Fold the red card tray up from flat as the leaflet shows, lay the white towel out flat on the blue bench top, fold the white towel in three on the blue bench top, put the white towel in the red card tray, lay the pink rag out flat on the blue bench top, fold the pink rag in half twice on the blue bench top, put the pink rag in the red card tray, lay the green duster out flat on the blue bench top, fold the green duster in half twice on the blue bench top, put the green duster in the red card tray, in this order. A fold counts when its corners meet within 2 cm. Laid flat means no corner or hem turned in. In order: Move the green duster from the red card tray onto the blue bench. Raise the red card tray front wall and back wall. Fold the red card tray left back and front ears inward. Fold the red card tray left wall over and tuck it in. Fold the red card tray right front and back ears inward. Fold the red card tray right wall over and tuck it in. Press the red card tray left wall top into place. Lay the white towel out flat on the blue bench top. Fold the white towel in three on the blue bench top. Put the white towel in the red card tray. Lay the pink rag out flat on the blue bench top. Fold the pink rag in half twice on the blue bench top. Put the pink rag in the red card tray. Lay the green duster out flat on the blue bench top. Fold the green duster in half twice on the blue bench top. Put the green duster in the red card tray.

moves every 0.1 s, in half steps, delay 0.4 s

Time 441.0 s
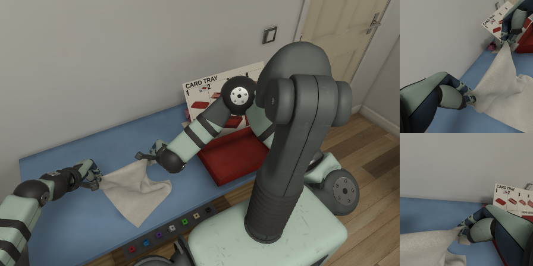C545 R459678395444582513511492599000t513533605i519543606m504539606r490538602e525595372 L420678373523595520515517403000t513466604i518457606m504462605r490462602e410625270

R483520546502496501500 L480518544500496502500
R483520548502496501500 L479518547500496502500
R483518546504496501500 L479518547502494501500
R483516539504496501500 L480518544
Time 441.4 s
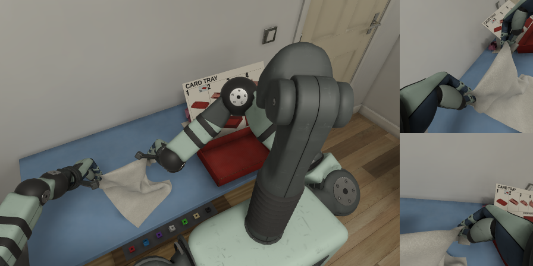C545 R457679398443581514510491599000t513533605i519543606m504539606r490538602e525597373 L418679376522595521516518403000t513466604i518457606m504462605r490462602e409624274

R481516540502496501500e502536526 L480518542502496501500e500512549
R480516542502496501500e506544533 L482520544502494501500
R481520546504496501500 L483522546
R483522548504496501500 L483518546500496502500
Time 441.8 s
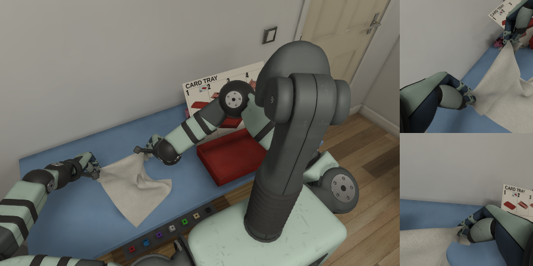C545 R452684409443581514507488599000t513533605i519543606m504539606r490538602e524602377 L413684387521595522519518403000t513466604i518457606m504462605r490462602e409624284

R482520542502494501500 L482518542500494502500
R481520540 L482518542502494501500
R482520542502496501500 L482516542502494501500
R482522542504496501500 L480516542
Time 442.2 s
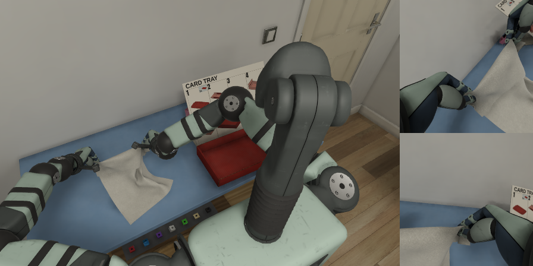C545 R447689419442580514504486599000t513533605i519543606m504539606r490538602e525610382 L408689397520595523522519404000t513466604i518457606m504462605r490462602e410626295

R482522544504496501500 L481518540502496501500
R485520541502496501500 L485518537502494501500
R493510522 L491510523
hold
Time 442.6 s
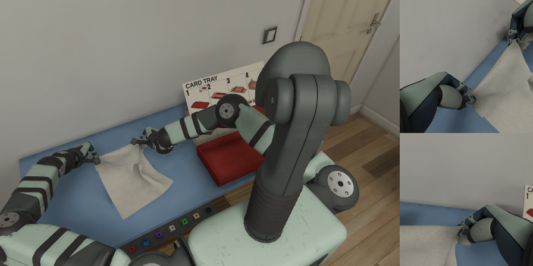C545 R442694429441580513501484599000t513533605i519543606m504539606r490538602e523618383 L403693407519595525526520405000t513466604i518456606m504462605r490462602e412629305

R503496497
hold
hold
hold
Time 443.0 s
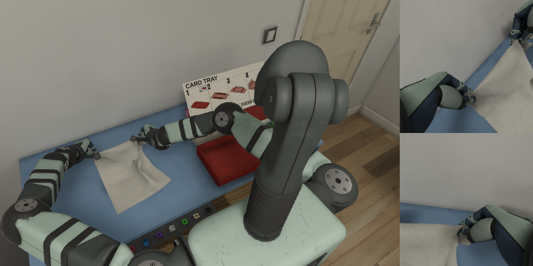C545 R439697434441580513499483599000t513533605i519543606m504539606r490538602e522623383 L400696413518595526528521406000t513466604i518456606m504462605r490462602e414631311

hold
R504498501 L502498501
R506498500 L502498501
hold
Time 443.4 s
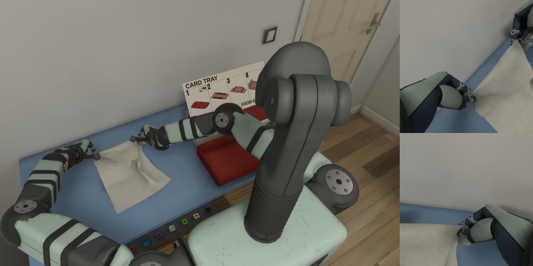C545 R439697434441579513499483599000t513533605i519543606m504539606r490538602e522623383 L400696412517595526528521406000t513466604i518456606m504462605r490462602e414631311

hold
hold
hold
R504504499 L503504497
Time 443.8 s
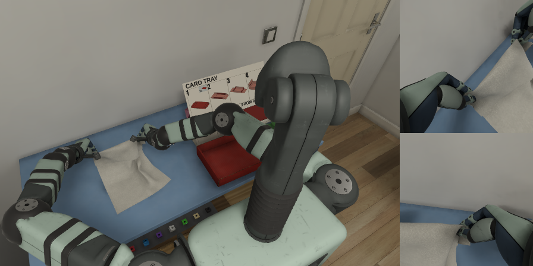C545 R439697435441579513499483599000t513533605i519543606m504539606r490538602e522623383 L400696413517595526528521406000t513466604i518456606m504462605r490462602e414631312

R504518499e498528500 L503518497e504526507
R503534497e498544499 L502536500e504542507
R504546499e498554499 L502548500e504552509
R502548500e498556499 L504548499e504552507
R504544499e498554499 L503544497e504548507
R503540497e498550499 L503538497e504544507
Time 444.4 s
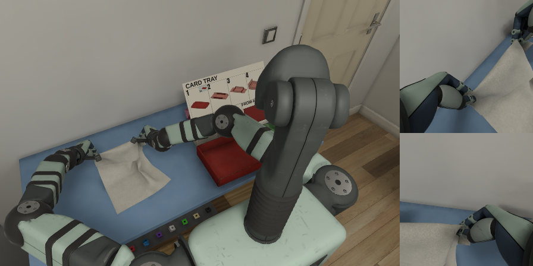C545 R440701435441579513499483599000t513533605i519543606m504539606r490538602e522628384 L400701413517595526528521406000t513466604i518456606m504462605r490462602e414636312

R503532497e498544499 L504530499e503542505
R504518499e500530498 L504516499e501530506
hold
hold
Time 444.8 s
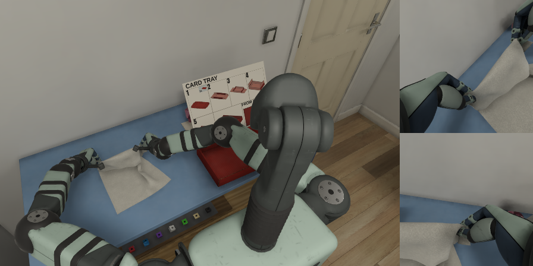C545 R439712435441579513499483599000t513533605i519543606m504539606r490538602e522638384 L400711413518595526528521406000t513466604i518456606m504462605r490462602e414646312

hold
hold
hold
R499506511502498500500 L499508511
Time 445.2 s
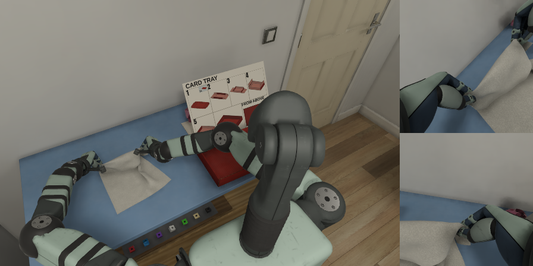C545 R439714435441579513499483599000t513533605i519543606m504539606r490538602e522641383 L400713413517595526528521406000t513466604i518456606m504462605r490462602e414649311

R495514522 L495514522500498502500
R494518526502496500500 L492518527501496504500
R494516526504496499500 L493516529501496504500
R494516524504496501500 L494516526501496504500
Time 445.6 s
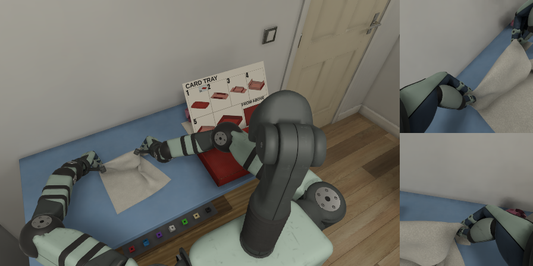C545 R439715436441580513499482598000t513533605i519543606m504539606r490538602e522642383 L400714414518595526528521406000t513466604i518456606m504462605r490462602e415650313

R492516525 L496516526503498503500
R494516526502498500500 L497516528503498503500
R496514526502496500500 L497514528501496504500
R500508515 L500508516
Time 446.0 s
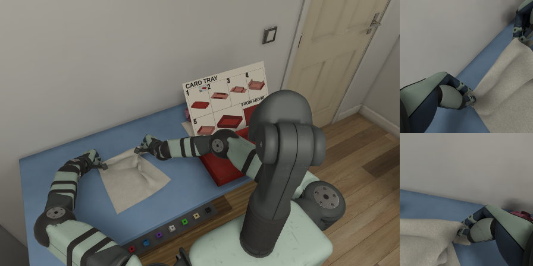C545 R437719442441579513496480598000t513533605i519543606m504539606r490538602e521650383 L398718420515595527530522407000t513466604i518456606m504462605r490462602e419653320

R505500503 L503502505
L505498497
hold
hold
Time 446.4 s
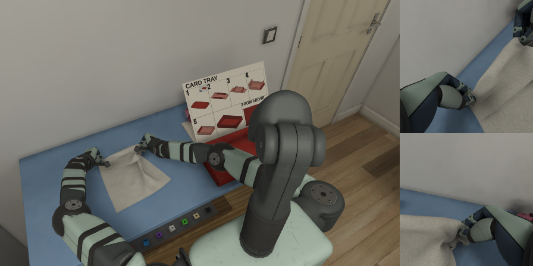C545 R434723447441580513494480598000t513533605i519543606m504539606r490538602e519662380 L396722426512595528531523408000t513466604i518456606m504462605r490462602e424658327

hold
hold
hold
L505496495
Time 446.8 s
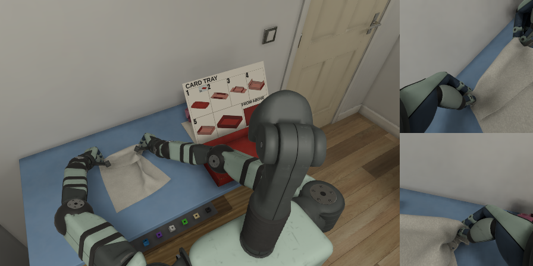C545 R434722447441579513494479598000t513533605i519543606m504539606r490538602e519662380 L396722426512595529531524408000t513466604i518456606m504462605r490462602e424658327

hold
hold
hold
R508496500t505538476i496475486 L504498499t505463476i497525486
Rt504531483i497480490m501491494r500501500 L502498501t503470483i498520490m501507495r500498500
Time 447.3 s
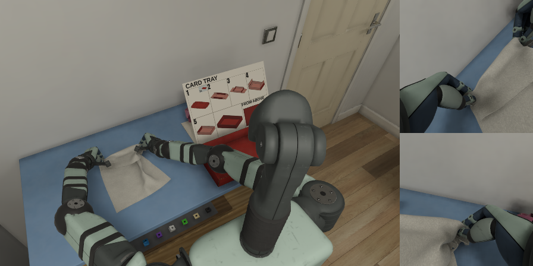C545 R435722447441579513494479598000t513533605i519543606m504539606r490538602e519662380 L396722426512595529531524408000t513466604i518456606m504462605r490462602e423657327

R508496500t501513495i498494497m500501498r499506500 L502498501t501488495i499506497m500498499r500493500
R509496502t500504499i499499499m500503499r500505500 L502496501t499498499i500501499m500495500
R511496501t500499500i499503499m500507499r500507500 Lt499503500i500497499m501492501r500494499
R508496500t499500500i500500499m500504500r500503500 L502496500t499501501i500501499m501495501r500497500
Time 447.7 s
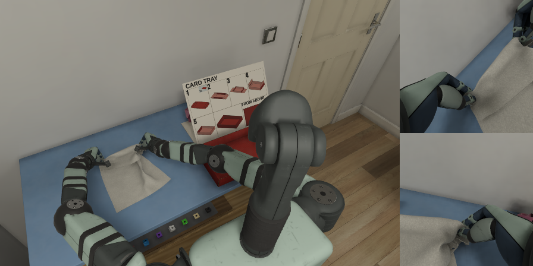C545 R435722448441579513494479598000t513533605i518543606m503539606r490538602e519662380 L396722426512595529531524408000t513466604i518456606m503462605r490462602e424658327

R508496500t500497500i500503499m501506500r500505500 L500496500t499504500i499497498m501492500r500495500
R508498500i500502499m500502500r500503500 Li500498499m500497500r500497500
R508494500t500495500i500505500m500504500r500505500 L504496501t500505500i500495500m500495500r500494500
R510492498t500493500i500507500m500506500r500507500 L504494501t500507500i500493501m500494500r500493500
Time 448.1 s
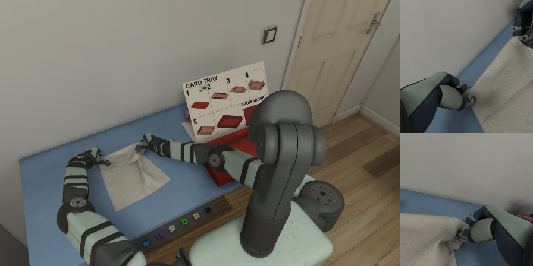C545 R435722449441579513494479598000t513533605i517546605m503546605r490545602e520662380 L396722427512595528531524408001t513467604i518454605m503454605r490455602e425658329

R518474498t500491500i500509501m500509500r500509500 L505478495t500509500i500491501m500491500r500491500
R527456493t500489500i500510500m500511500r500511500e525432535 L503458489t500511500i500489500m500490500r500490500
R531442492t500488500i500511500m500511500r500512500 L502446485t500512500i500489500m500489500r500490500
R531442490t500498500i500502500m500503500r500501500 L504444484t500511500i500489500m500490500r500489500
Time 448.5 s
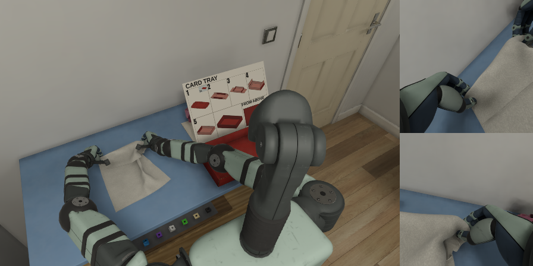C545 R436722449441579513494479598009t512529605i518551605m503550605r490550602e520661381 L395721428512595528531524408010t512472605i518449605m504449605r490449602e426658330

R528460481502490493500t500501500i500499500r500499500 L515460471499504502500r500492500
R530480470507480486500t500501500i500499500m500499500r500499500 L528480454497508505500e469478452
R531492461508474483500t500495500i500505500m500504500r500506500 L533490444495508505500
R530496455506474484500t500499500i500501500m500501500r500501500 L535490442495508505500t501500500i500501500r500501500
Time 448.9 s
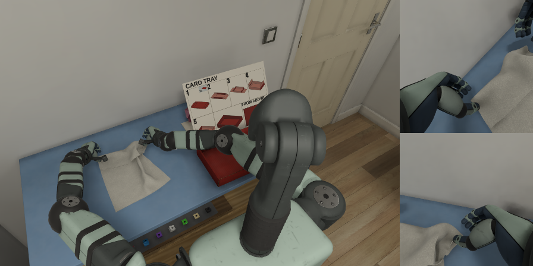C545 R441711448440579513494479598032t512517605i518562605m503562605r490562602e526644388 L395711425512595529531524408036t512485605i518436605m504436605r490437602e422651325

R531496457506474482500t500497500i500503500m500503500r500503500e521468503 L535494444493510504500t501500500i500501500r500500501
R530492462508474482500t500499500i500501500m500501500r500501500 L534496446493510504500r500500501
R528494462506472482500t500495500i500504500m500504500r500505500 L534496448495510505500r500499500
R525492461506472482500t500499500i500501500m501500500r500501500 L534492448495510505500
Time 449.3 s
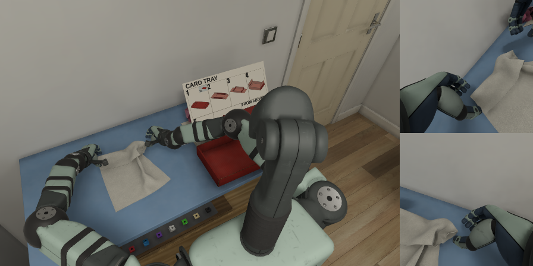C545 R447709440448585508475476594033t512517605i518563605m503563605r490563602e531632390 L401708414510596525525522406043t512488604i518433605m504433605r490432602e415645312

R527494460506474482500t500497500i500503500m500503500r500503500 L534494446493510506500i500499500
R530494462508474483500t500499500i500501500m500501500r500500499 L532490449493510506500i500499500
R532494463508474483500t500497500i500503500m500503500r500503500 L532492449493508504500
R530494464506474482500t500499500i500501500m500501500r500501500 L532494449495508503500r500501500
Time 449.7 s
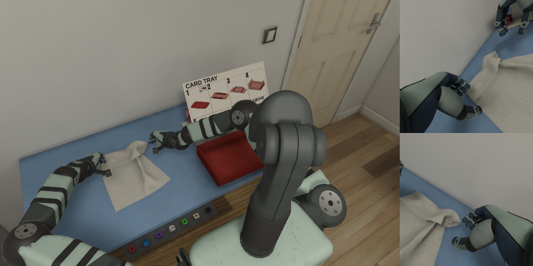C545 R453708432459591503453476585038t512514605i518565605m503565605r490566602e535623389 L408708403508598520517519403043t513488604i518433605m504433605r490432602e411642302

R530494462506474482500t500498500i500501500m500501500r500502500 L534494446495510505500
R527492460506472482500t500499500 L535494444493510506500i500501500
R527490460506472482500 L534492446493508506500
R529492460508474482500r500499500 L531492449495510505500
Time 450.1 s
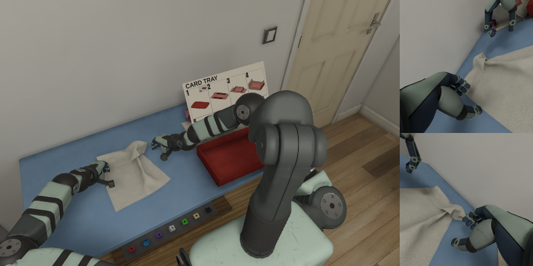C545 R460707423471596502434479572042t512512605i518567605m504567605r490567602e537616386 L415706391505599516510515402043t513488604i518432605m504433605r490432602e410640293

R529494460508474483500 L530496447495510503500
R527494460506474484500 L530498445493508504500
R518496475503482489500 L522496464495506503500
R508498490501494496500
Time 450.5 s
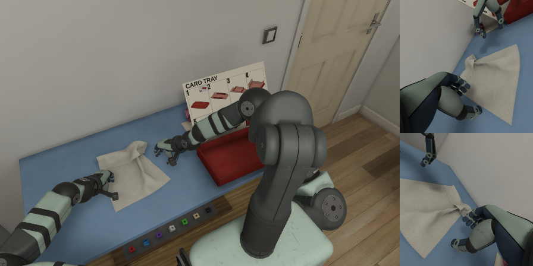C545 R466705415485599502418486556043t512511605i518567605m504567605r489568602e539609382 L422705379502599512502511401043t513488604i518433605m504433605r490433602e409638283

L504500499
R502500501 L502500501500500500500
R502500500500500500500t500501500i500499500m500499500r500499500 Lt500499500i500501500m500501500r500501500
R495514497500496498500t501504500i500498500 L503514505498500500500t500497500
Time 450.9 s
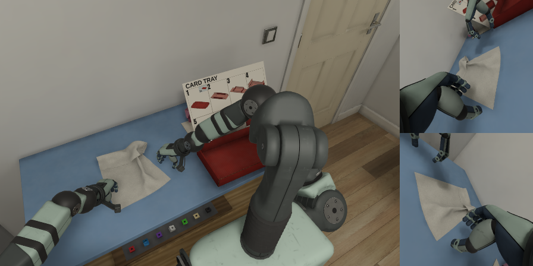C545 R469705409492600504411491544043t512511605i518567605m504567605r490567602e539606379 L425705371500600508498508400043t513488604i518433605m504433605r490433602e409639278

R486532495499492494500t500501500i500499500 L503534514494500501500t500491499i500505500m500502500r500502500
R483542496496490493500t501503500i500498500m500499500r500499500 L501544520492500500500t500498500i500502500
R481546499496490493500t501511498i500494499m500496499r500498500 L500544525494500500500t500494500i500504500m500502500r500503500e500512548
R481544499497490495500t500502500i500498500m500498500 L500542525494500501500t500502500i500501500m500502500r500502500
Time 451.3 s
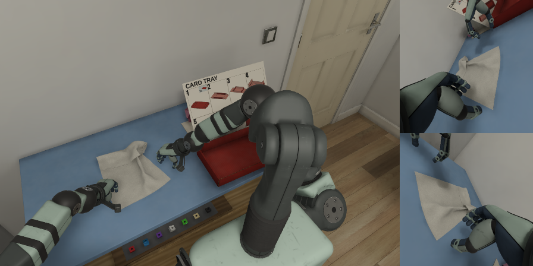C545 R469706409493600504410492543041t512512605i518566605m504566605r490566602e538607380 L426706372500600508498508400042t513488604i518434605m504433605r490433602e409639279

R482542494499490494500t500506499i500496500m500498500r500498500 L503540520494500501500t500501500m500502500
R490534494499492496500t499496501i500501501 L505532513496500501500i500499500
R497524497i500501500 L503522505498500500500
R500518498 L502514500
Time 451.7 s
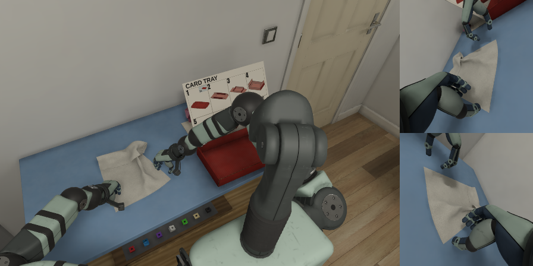C545 R464716409498600501407498536030t513520604i518562605m504564605r490565602e532615382 L425717377500600502497502400033t513482604i518438605m504435605r490436602e409640289

R501516498t500498500 L501514498
R502516500 L501516498
R502516501 L501516498
R502510501 L501510498
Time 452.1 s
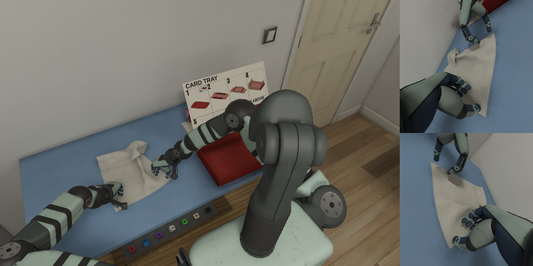C545 R462723408500600500406500533034t512516605i518563605m504563605r490564602e530621383 L425722379500600499497499400035t513484604i518437605m504437605r490436602e410642293

hold
L504498499
hold
hold
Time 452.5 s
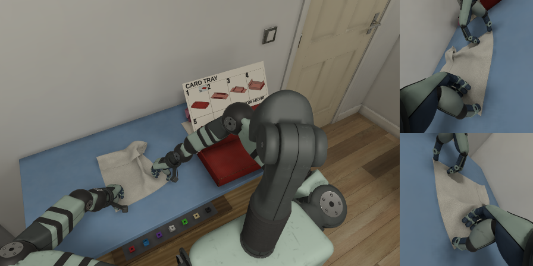C545 R462726408500600500406500533035t512515605i518563605m504563605r490564602e529624384 L425726379500600500497500400035t513484604i518437605m504437605r490436602e409643294

hold
L502498500
R501498498 L500498500
hold
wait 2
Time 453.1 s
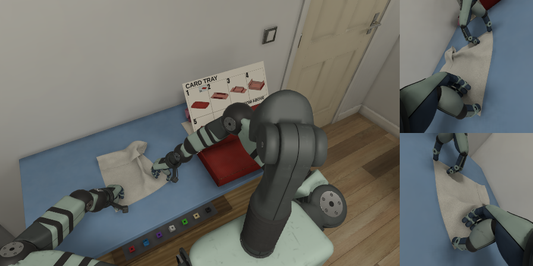C545 R462726408500600500406500533035t512515605i518563605m504563605r490564602e529624384 L425726379500600500497500400035t513484604i518437605m504437605r490436602e409643294

R502500500 L504500499
R504502499t500502500i500499500m500499500r500499500 L504500501t500499500i500502500m500501500r500502500
Rt501506499i500498500r500496500 Lt500497500r500503500
Rt501518496i500491499m500495499r500495500 Lt501486497i500508498m500504499r500506500
Rt503528491i500485497m500492498r500495500 L502500500t502474492i500514496m500507498
Rt503530488i499482495m500490497r500496500 Lt503467486i499519494m500511497r500505500
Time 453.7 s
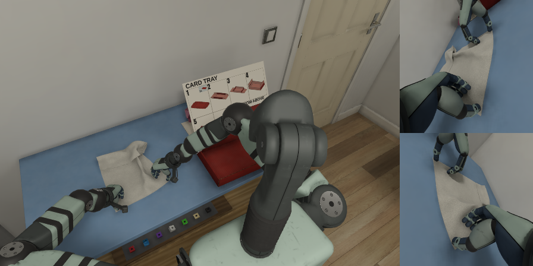C545 R462726408500600500406500533035t512515605i518563605m504563605r490564602e529624384 L425726379500600500497500400035t513484604i518437605m504437605r490436602e410643294

Rt502521491i499486496m500491498r500495500 Lt503474488i499516495m500510497r500504500
R501498498t498483507i500506503m500502502r500499500 Lt498516506i500491503m500497502r500501500
Rt498481508i501507503r500499500 Li501493503m500497503
Rt499481507i501506502m500503502
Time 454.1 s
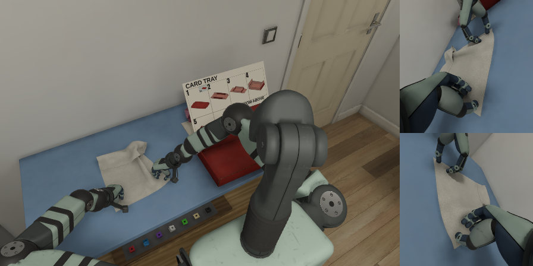C545 R462727408500600500406500533007t514535600i518552604m504557604r490559602e529624384 L425726379500600500497500400010t514467600i518448603m504442604r490442602e410643295

Rt499493502i500501501r500499500 Lt500506503r500502500
Rt500501500m499500500r500496500 Lt500501501r500503500
Rt501508498i500496499m500499500r500495500 Lt501488497i500505499m500503499r500505500
Rt501513496i500494498m500498499 Lt503477492i499512497m500506498r500504500
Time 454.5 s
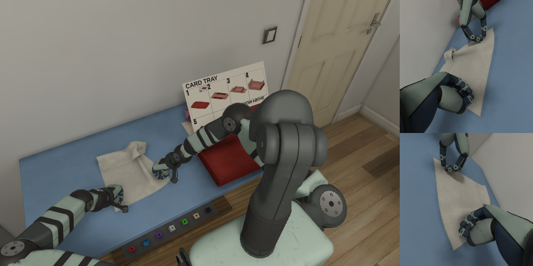C545 R462726408500600500406500533013t513529603i517553605m504556605r490556602e528624384 L425726379500600500497500400015t513472603i517445605m504444605r490444602e410643295

Rt502517495i500491497m500496499r500497500 Lt504469485i499517494m500509496
Rt503523489i499487495m500493498 Lt504472484i499516493m500509496r500502500
Rt504524485i499485493m500491497 Lt503481489i499514494m500507498r500503500
Rt499487505i500504502m500502502r500501500 Lt499517507i500498502m500497503r499500500
